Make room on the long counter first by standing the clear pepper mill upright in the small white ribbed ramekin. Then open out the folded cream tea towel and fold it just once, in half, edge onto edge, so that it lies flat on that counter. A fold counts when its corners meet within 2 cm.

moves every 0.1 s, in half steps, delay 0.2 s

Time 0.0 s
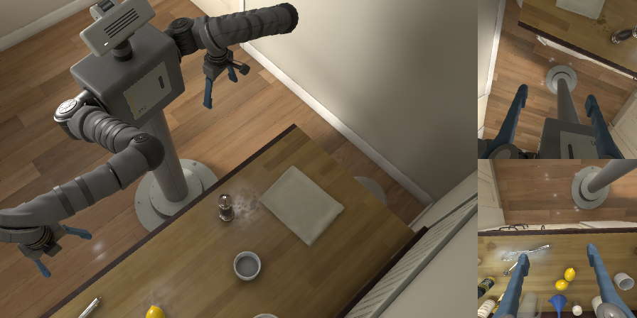C562 R376762315500600500567500574124e435717370 L481756449500600500439500421124e535725503

hold
R488492504503494508500
R471478512507486520500
R458464517513480530500
R454454522515478536500
R456446525517478540500
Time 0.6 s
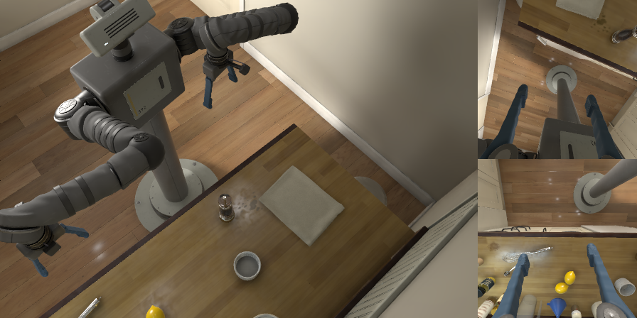C562 R374761315496600502565501576124e435716370 L481756449500600500439500421124e535725503

R459442529520478540500
R464434532521480542500
R468430537521482542500
R476424541523486540500
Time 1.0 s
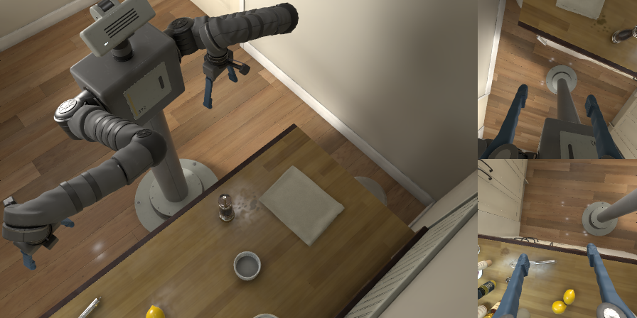C562 R366751320471595510552507585124e437716373 L481756449500600500439500421124e535725503

R482420546524488542500
R491416552525492544500e522504536
R499412558525496544500e526506541
R511408567525500544500e527508545
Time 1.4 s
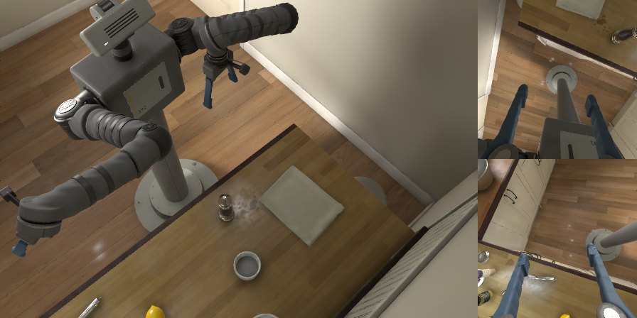C562 R362738327449584518542506590124e440716377 L481756449500600500439500421124e535725503

R521404577524504542500e529526538
R534406585526508541500e533550528
R545408593525512539500e533570518
R557418599522518536500e530584507
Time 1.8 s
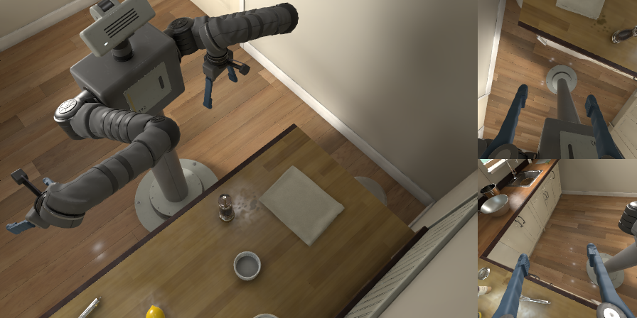C562 R363725337432568527540504591124e444717385 L481756449500600500439500421124e535725503

R567428605518522531500e526592501
R575442609516526528500e519594496
R580454610512528523500e514590495
R584468612509530518500e509582496
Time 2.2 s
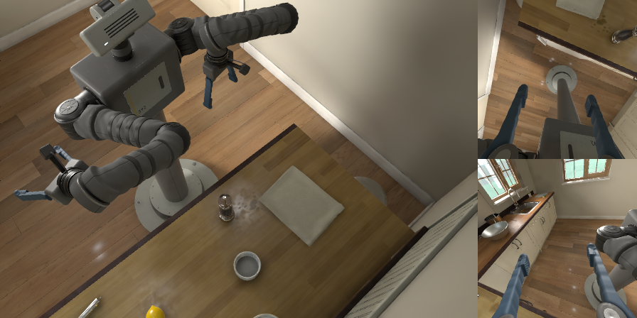C562 R371710353422548540547503588124e450730387 L481756449500600500439500421124e535725503

R587480612506530515500e506576495
R592494611504532509500e501576492
R593506610499534506500e493578480
R586516598497532502500e467592430
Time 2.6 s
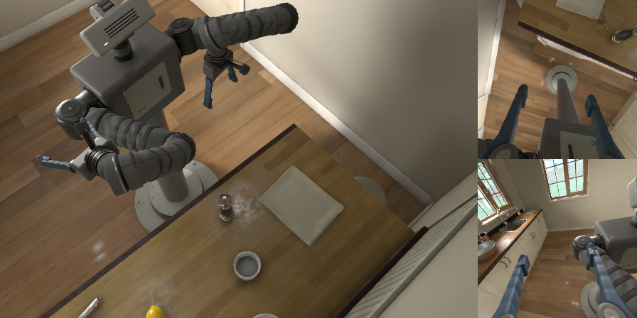C562 R387703374424535555560505580124e452744388 L481756449500600500439500421124e535725503

R575524583494528499500e426600373
R566530568495524496500e399588343
R569538565492524496500e382560344
R580552573490526493500e386534366
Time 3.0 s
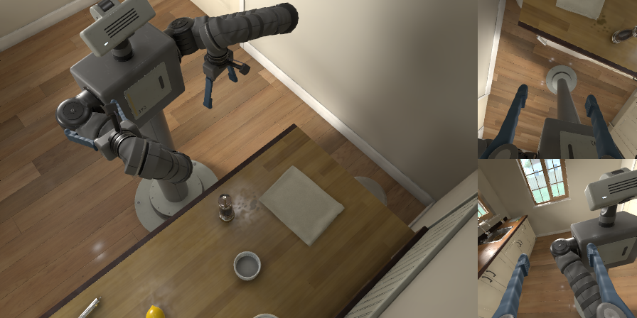C562 R401705391434536566572507569124e448758379 L481756449500600500439500421124e535725503

R588566574484528489500e390510385
R591582571481528484500e398492401
R591592564476528481500e402474413
R592602556473526478500e408460424
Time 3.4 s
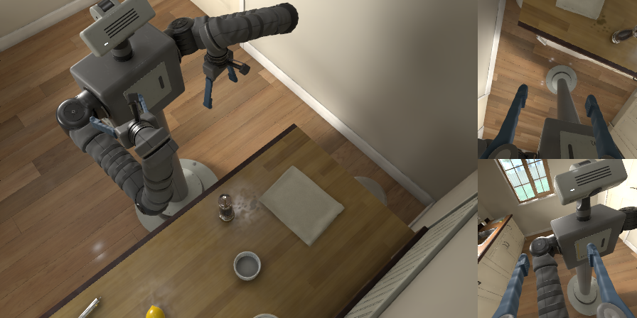C562 R414713403444543571581509558124e430766357 L481756449500600500439500421124e535725503

R588608544471524474500e413448435
R586614531468520471500e422442446
R580614517464518469500e441450462
R574614505463514468500
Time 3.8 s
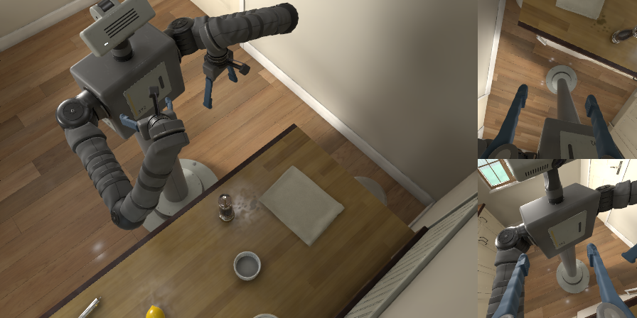C562 R430730413460560570589506546124e416761344 L481756449500600500439500421124e535725503

R567608492463510468495
R562604483460506467500
R558596474460504467490
R555590466460500467500
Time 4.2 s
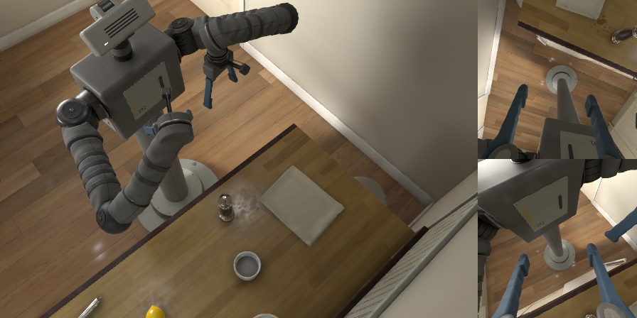C562 R441747414475576559592500539124e408754339 L481756449500600500439500421124e535725503

R549582458462498469495
R545576453460496470500
R543568450460494470495e481482492
R540560447460490470500
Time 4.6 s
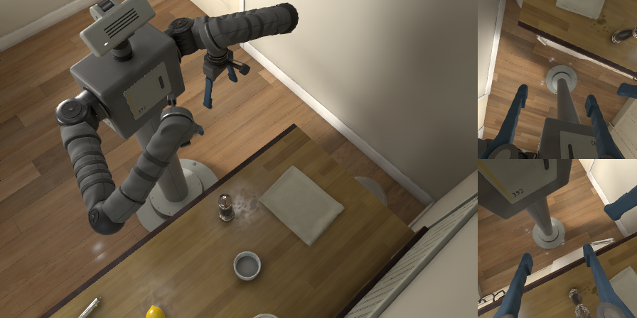C562 R451764408492592538591491540110e404750337 L481756449500600500439500421124e535725503

R538552444461488472495
R535544444460488473500
R534536442461486475500
R531530442461484475500
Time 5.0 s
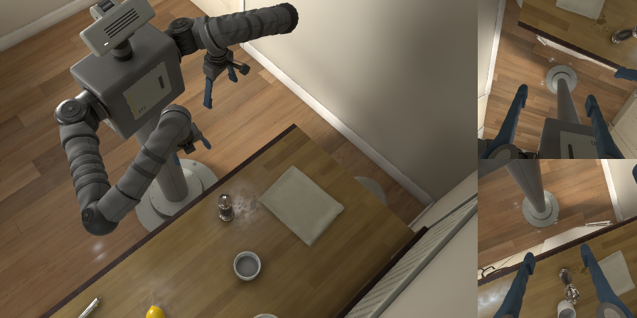C562 R458774399507598516587487548100e401747336 L481756449500600500439500421124e535725503

R525520451466486478500
R514512469
R508504487
hold
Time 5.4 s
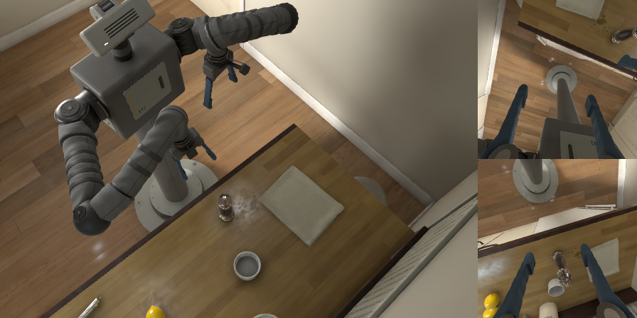C562 R463779390520598496581486557100e397742334 L481756449500600500439500421124e535725503

hold
hold
R508502487488492494500
R516502471478486487500e490490497
R521504462468480481500
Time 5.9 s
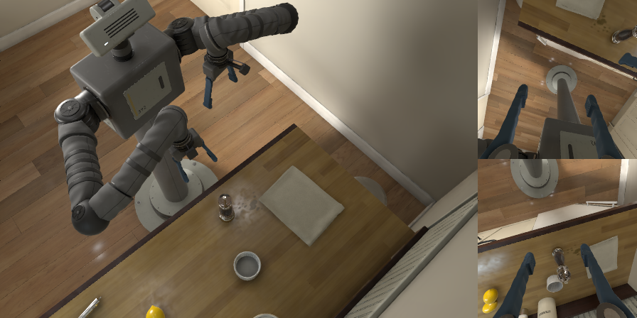C562 R464780389521598494580486558100e396741334 L481756449500600500439500421124e535725503

R523504458466480481500
R525504456466480481500
R526502458466480481500
R526506458466480481500
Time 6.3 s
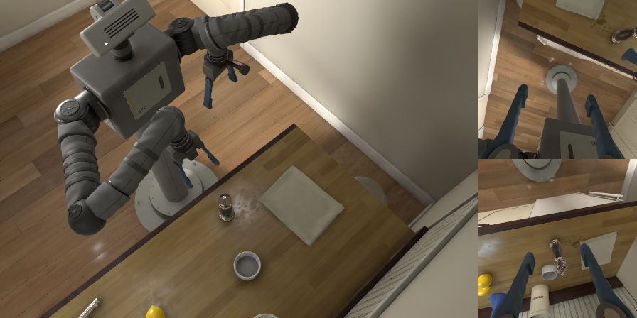C562 R467780384530594482573489567100e394739334 L481756449500600500439500421124e535725503

R527510457467480480496
R531524459472482483500e477502492
R537542459480488487488e484512495
R543562460e495516496
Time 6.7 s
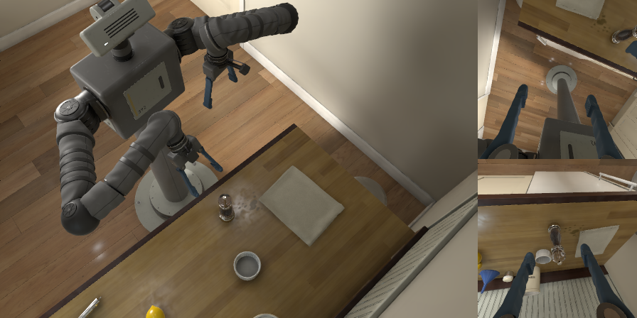C562 R471781376543584468564496577100e391737333 L481756449500600500439500421124e535725503

R548576461495498496480e503522498
R547578462
R543572467500498500483
R534558475
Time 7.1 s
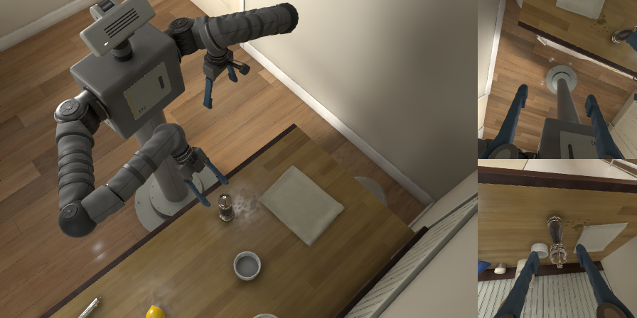C562 R478790370549579464560500580080e389740332 L481756449500600500439500421124e535725503

R526542481500500500460
R517526490500500500460
R511516494499500498460
R503512498500500500490
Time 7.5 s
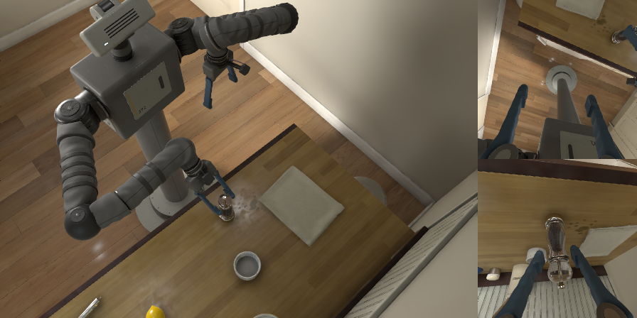C562 R484801365549579464559500581047e390745332 L481756449500600500439500421124e535725503

R500512497501500502490
R499512498503500500490
hold
hold
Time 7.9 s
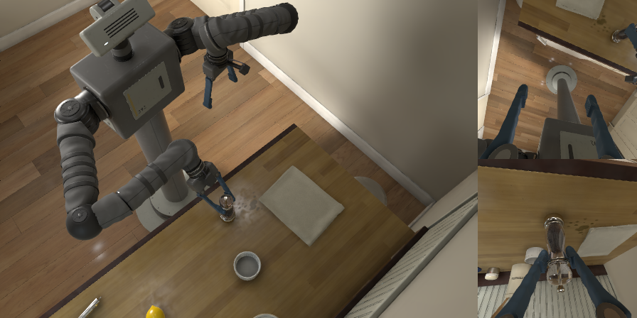C562 R486801364550578463559500581037e391746332 L481756449500600500439500421124e535725503

hold
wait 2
R501480492
R505448484
R512422466
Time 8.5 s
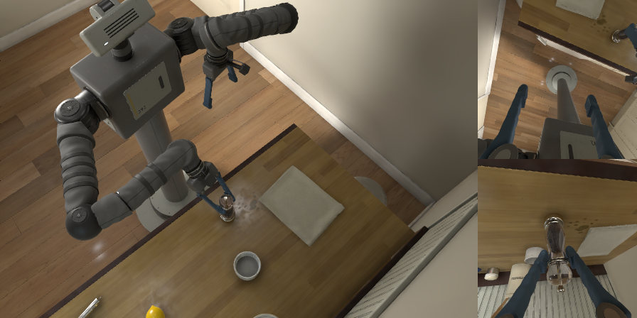C562 R486801364550578463559500581037e391746332 L481756449500600500439500421124e535725503

R518416454
R523428435
R528442421
R534456409e485498496
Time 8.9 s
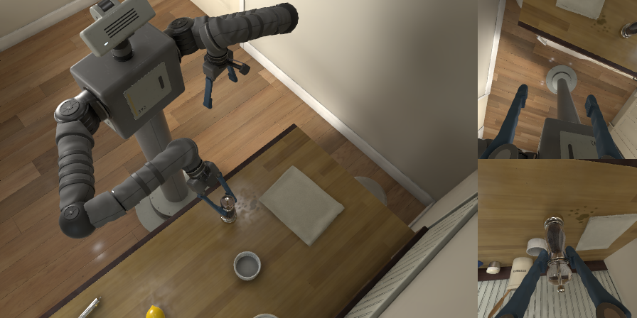C562 R488790358550579464559500581037e389741332 L481756449500600500439500421124e535725503

R537470399
R539484393
R540494390
R538500391
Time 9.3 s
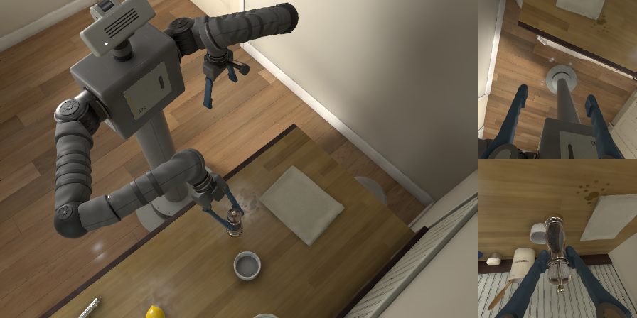C562 R494783343549579464559500581037e386739332 L481756449500600500439500421124e535725503

R537506397
R533514405
R530520420
R519516446
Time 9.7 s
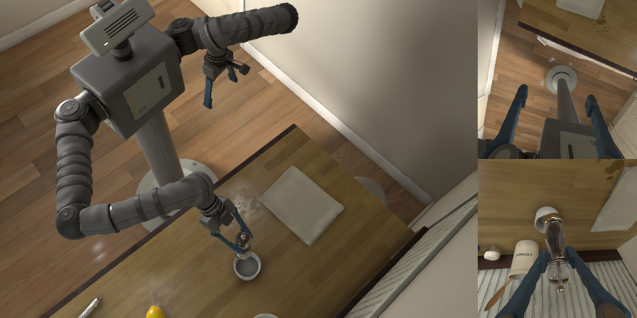C562 R500784325550579464559499581037e386741331 L481756449500600500439500421124e535725503

hold
hold
hold
hold
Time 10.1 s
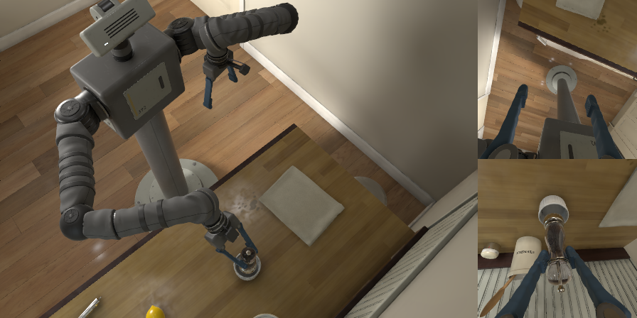C562 R503786316550579464559499581037e388744332 L481756449500600500439500421124e535725503

R500522503
R498546504
R496562505
R497558502
R498544501
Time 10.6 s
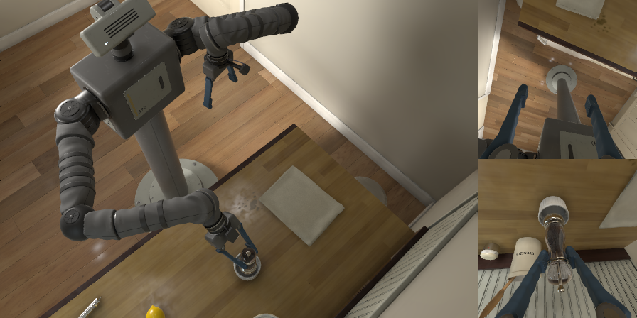C562 R503789316550579464559500581037e388745331 L481756449500600500439500421124e535725503

R498534501500500500540
R500520500500500500540
R498512501498500501540
R498506501500500500540
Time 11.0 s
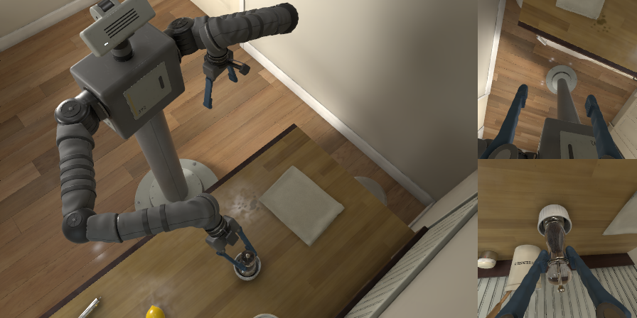C562 R503798317550579464559500581037e387750331 L481756449500600500439500421124e535725503

R498504501500500500518
hold
hold
hold
